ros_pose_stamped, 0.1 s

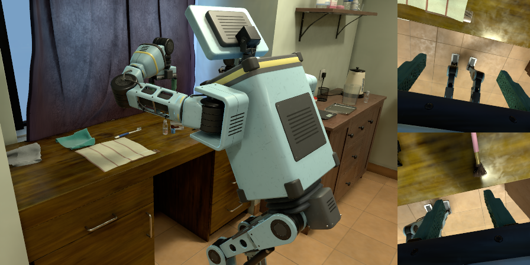R 560 -456 957, 0 0 -100, 0 -100 0, 60. L 487 106 1060, 0 0 -100, 0 -100 0, 110. Base. Camera -549 980 1399, 64 -68 -36, -72 -69 4
right_pose: {position: {x: 0.5598, y: -0.4560, z: 0.9565}, orientation: {x: -1.000, y: -0.002, z: 0.000, w: 0.001}}
right_gripper: {position: 0.0604}
left_pose: {position: {x: 0.4872, y: 0.1061, z: 1.0600}, orientation: {x: 1.000, y: 0.000, z: 0.000, w: 0.000}}
left_gripper: {position: 0.1100}
base: {forward: 0.0000, left: 0.0000, turn_left: 0.000}

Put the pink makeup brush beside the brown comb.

right_pose: {position: {x: 0.5714, y: -0.4807, z: 0.9275}, orientation: {x: -1.000, y: -0.001, z: -0.001, w: 0.000}}
left_pose: {position: {x: 0.4872, y: 0.1062, z: 1.0599}, orientation: {x: 1.000, y: 0.000, z: 0.000, w: 0.000}}
base: {forward: 0.0000, left: 0.0001, turn_left: 0.000}
